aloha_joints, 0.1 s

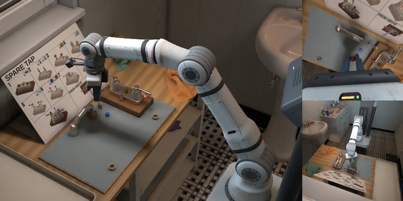R joints -7 31 71 0 77 -26, 666 71 160, 0 1 -100, 53 -85 0, 17. Torso joints 296. Base. Camera -123 968 1215, 39 -63 -67, -84 -54 1
[-0.115, 0.547, 1.246, 0.006, 1.347, -0.446, 0.15, 0.296, 0.000, 0.000, 0.000]

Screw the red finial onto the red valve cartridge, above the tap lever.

[-0.076, 0.505, 1.186, 0.006, 1.450, -0.589, 0.08, 0.296, 0.000, 0.000, 0.000]
